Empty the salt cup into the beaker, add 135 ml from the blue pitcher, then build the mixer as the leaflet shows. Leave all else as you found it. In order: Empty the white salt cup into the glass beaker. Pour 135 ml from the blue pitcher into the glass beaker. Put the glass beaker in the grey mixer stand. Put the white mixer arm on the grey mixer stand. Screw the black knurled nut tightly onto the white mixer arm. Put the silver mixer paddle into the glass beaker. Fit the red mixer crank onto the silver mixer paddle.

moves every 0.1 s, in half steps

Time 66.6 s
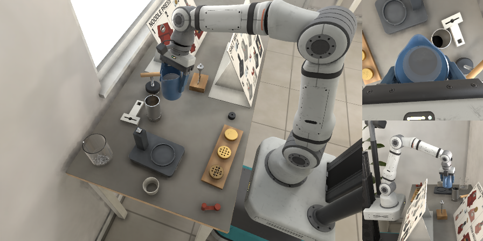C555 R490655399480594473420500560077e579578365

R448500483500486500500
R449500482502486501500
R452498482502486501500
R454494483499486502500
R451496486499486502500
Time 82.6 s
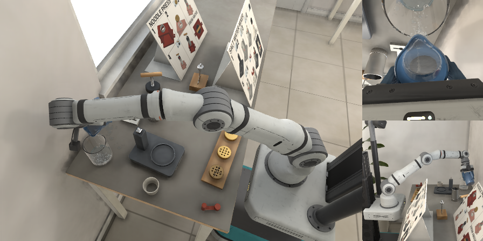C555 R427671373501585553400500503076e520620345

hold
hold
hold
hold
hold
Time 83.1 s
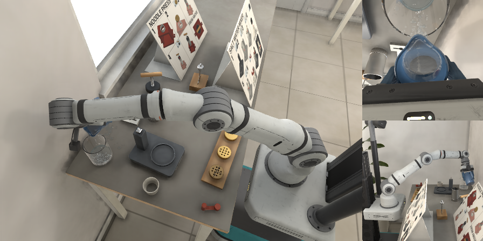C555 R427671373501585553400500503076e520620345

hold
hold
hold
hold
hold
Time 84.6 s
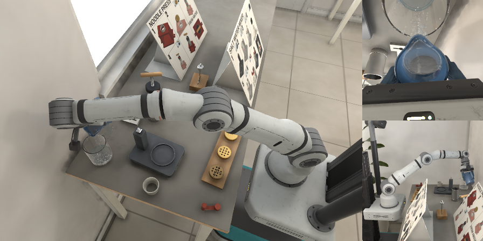C555 R427671373501585553400500503076e520620345

hold
hold
hold
hold
hold
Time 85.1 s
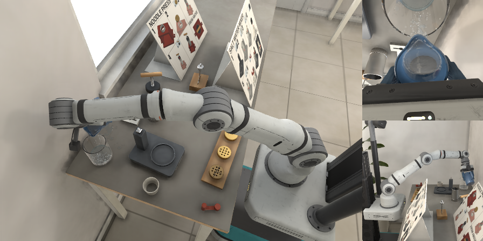C555 R427671373501585553400500503076e520620345

hold
R501492493506500500500
R501488487508500499500
R500486484511500499500
R499486489513500501500
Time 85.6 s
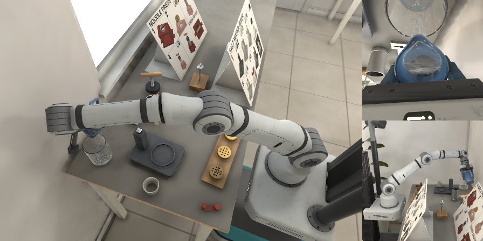C555 R427669371502581558400500503076e519620343

R499488489513500501500
R499490492511500499500
R501492496511500499500
R501494498511500499500
R501494498510500501500
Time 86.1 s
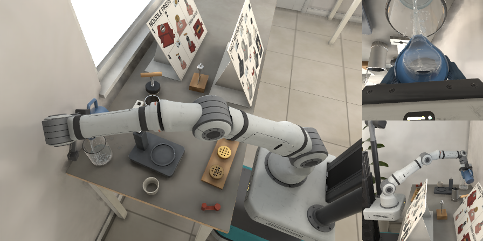C555 R427667369502575566400500503076e519622340

R501496498507500501500
R501498498506500500500
R503498500506500500500
hold
R501494498
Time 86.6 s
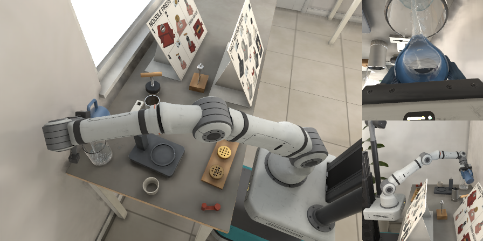C555 R427667369502572569400500503076e519622338

hold
hold
hold
hold
hold
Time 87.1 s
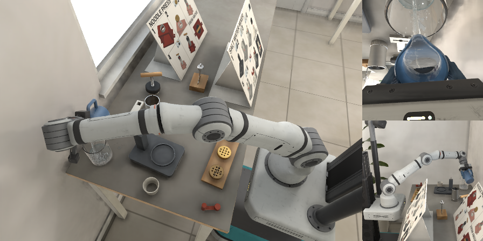C555 R427667369502572569400500503076e519622338

hold
hold
hold
hold
hold
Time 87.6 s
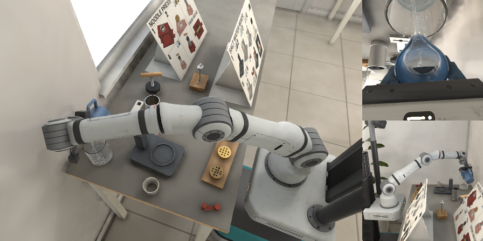C555 R427667369502572569400500503076e519622338

hold
hold
hold
hold
hold
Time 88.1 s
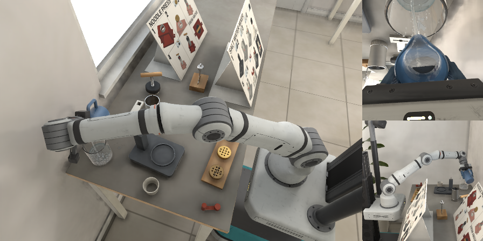C555 R427667369502572569400500503076e519622338

hold
hold
R502500501486500501500
R502500501470500500500
R502498504465500501500
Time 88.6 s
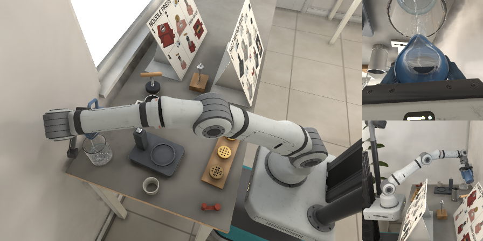C555 R427668369502581558400500503076e519621341

R502500501465500501500
R502500501465500501500
R500498503466500502500
R499498502475500502500
R500498503480500501500
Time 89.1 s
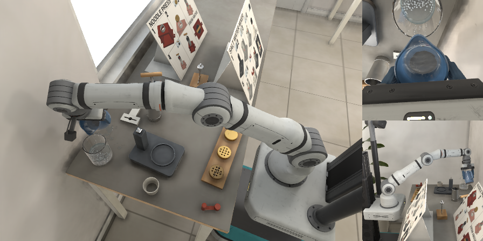C555 R427668370501594533400500503076e520620349

R500498500489500501500
R502496501
hold
hold
hold
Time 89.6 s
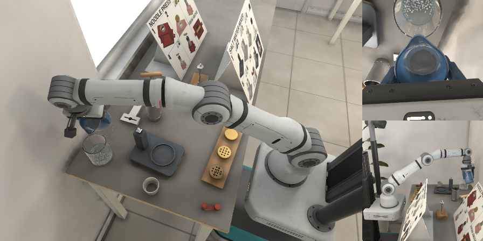C555 R427669370501596529400500503076e520620350

hold
hold
hold
hold
hold
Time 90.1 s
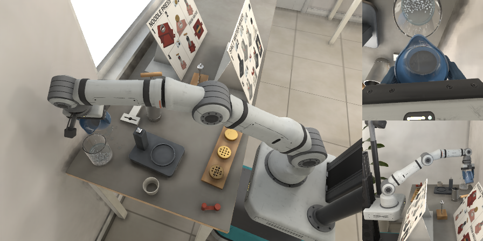C555 R427669370501596530400500503076e520620350

R501496498511500499500
R501498498524500500500
R501498496530500500500
R501494498528500498500
R501492498525500498500
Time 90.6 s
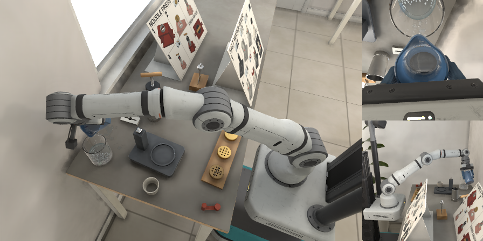C555 R427668370502587549400500503076e520620345

R501494496524500500500
R501494496524500500500
R501494496521500500500
R500494497517500499500
R501494498514500499500
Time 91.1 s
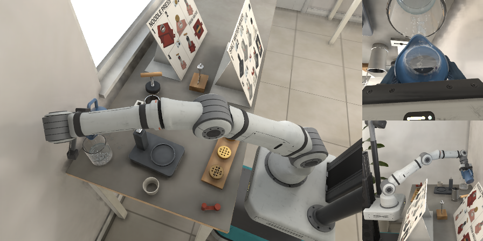C555 R427667369502577564400500503076e519621340

R501494496513500501500
R501494496511500499500
R501494498511500499500
R500498500508500499500
R501496498507500501500
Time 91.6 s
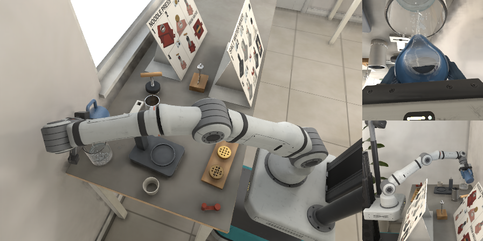C555 R427667369502571570400500503076e519623338

R503496500506500500500
R503498500506500500500
R501498498
hold
R500496500497500500500
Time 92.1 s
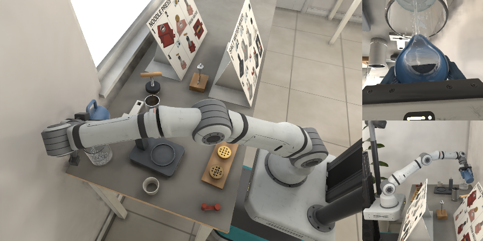C555 R427667368502569572400500503076e519623337

R500498503486500501500
R500500503472500502500
R502502504465500501500
R502502504463500499500
R500502503465500501500
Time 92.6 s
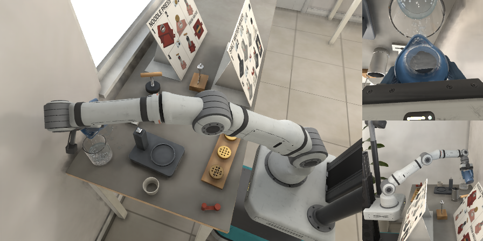C555 R427668369502586551400501503076e519621343

R500500503469500502500
R503498503475500502500
R502498501480500501500
hold
R500496500497500500500
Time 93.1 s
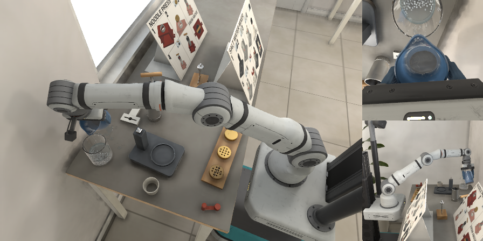C555 R427669370501594535400500503076e520620349

R501496498
hold
hold
hold
hold
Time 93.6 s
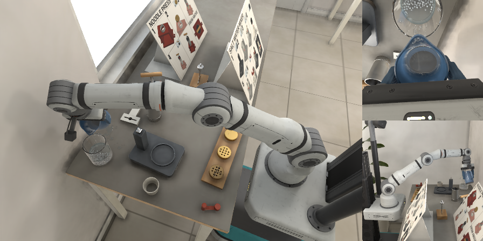C555 R427668370501594534400500503076e520620349

R503494500496500502500
R504490501492500501500
R505482504484502500500
R503482503479504500500
R505480504477502501500
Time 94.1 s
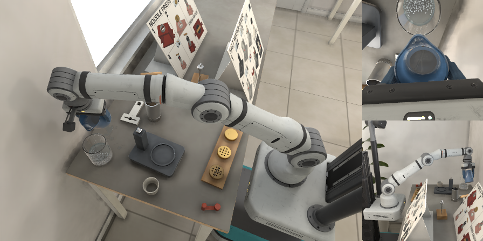C555 R428666370501598522400500504076e520620352

R505478504477502501500
R505476504477502501500
R500480503477502501500
R505480504479504503500
R506482505479504503500
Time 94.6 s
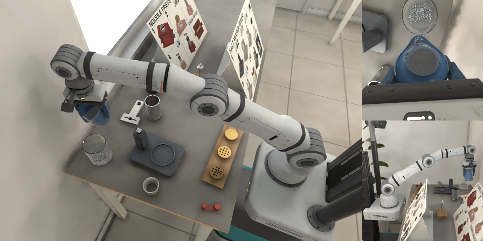C555 R428661371499600501400499507076e519621358

R513480509480504501500
R519482514480506501500
R528484519482508503500
R537486522485510502500
R548488524487512502500
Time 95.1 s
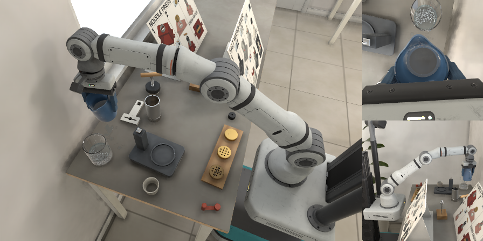C555 R435658376497599485401499514076e526613364

R554490526487512502500
R557490529487512502500
R554490529487512502500
R553490528487512502500
R554488529487514502500
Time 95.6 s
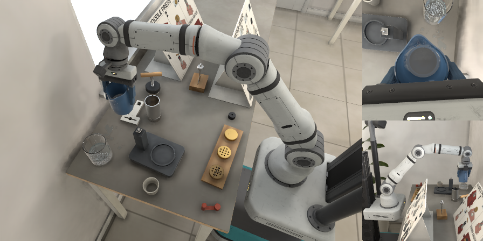C555 R450656383492596474403499525076e541598368

R554490529490514502500
R554492529493514502500
R557494526493514502500
R560494526494514500500
R561496524497516500500
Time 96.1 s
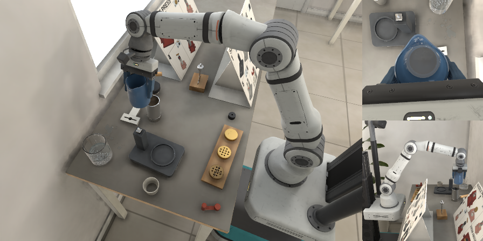C555 R464655390487594469408500538076e555589370

R561496522500516500500
R561498522500516500500
R561498522501516498500
R561498522501518498500
R562496520500518500500
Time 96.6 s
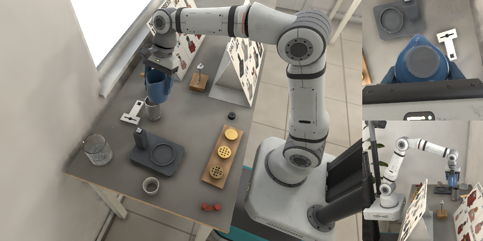C555 R481655396482594472415499552076e569582368

R562496520500516500500
R561496519500516500500
R558498516500516500500
R555502516500516500500
R548510515500514497500
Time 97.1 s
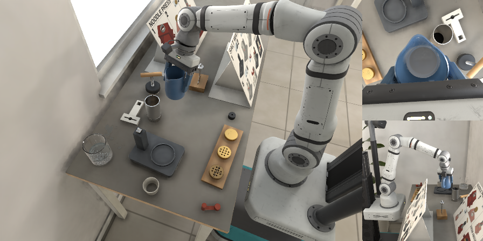C555 R496656401477594474424499565076e582577364

R539518513500510497500
R529530510500508500500
R522542506500506500500
R512552505
R505558504
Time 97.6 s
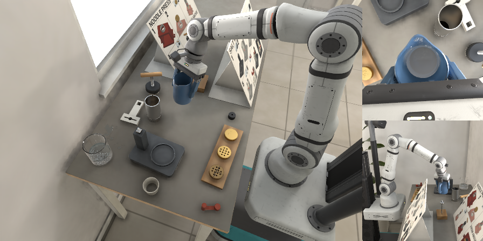C555 R502667403477594475427500569076e584577364

R500562503
R502562501
R500560500
R498556499
R500546497
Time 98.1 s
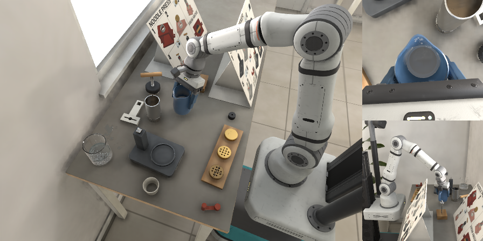C555 R501684403477594475427500568076e578579368

R501534498
R503522500
R503516500
R502510501
R501506498
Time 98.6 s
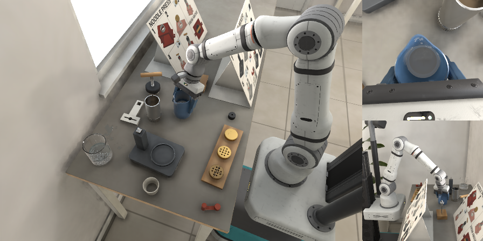C555 R502689403477594475427500569076e576580370

R501502498
R500500500
hold
R502498501
hold
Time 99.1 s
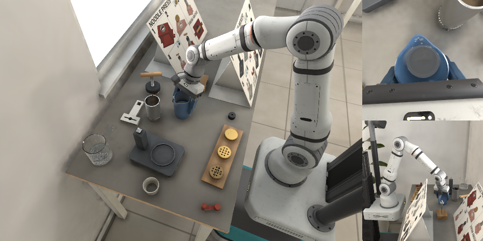C555 R502690403477594475427500569076e575580371

hold
R500500500500500500518
hold
hold
hold
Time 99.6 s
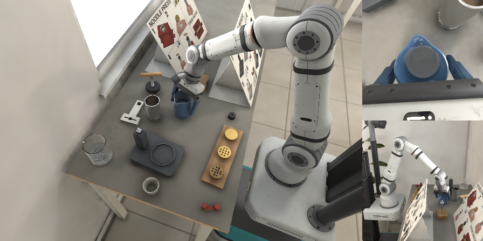C555 R502690403477594475427500569094e575580371

hold
hold
R500484500500500500508
R500466500
R500442500
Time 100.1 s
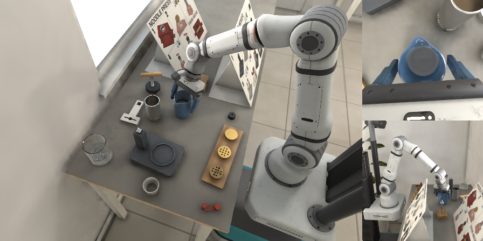C555 R502685403477594475427500569102e577580369

R498426499
R497418497500498500500
R496420499501494498500
R490428496503488497500
R483436493504484498500
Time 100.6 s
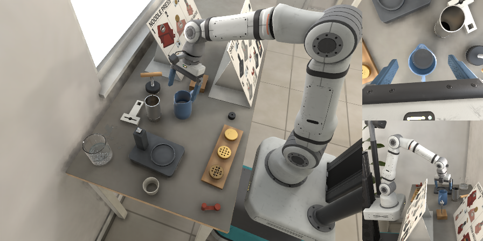C555 R500665402479595476423500564102e582577364

R476450484506478500500
R472466481506474500500
R462482474506468500500
R456492469507466501500
R451498465507466501500
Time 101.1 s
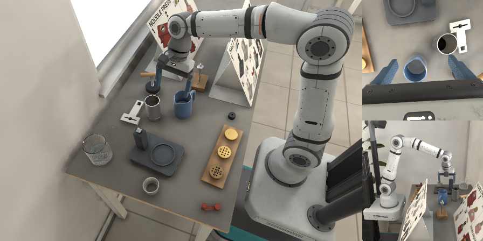C555 R491659396486596477409496541102e578578364

R453498466507464501500
R453500466507464501500
R452500463509466502500
R452500463507466501500
R452500463507464501500
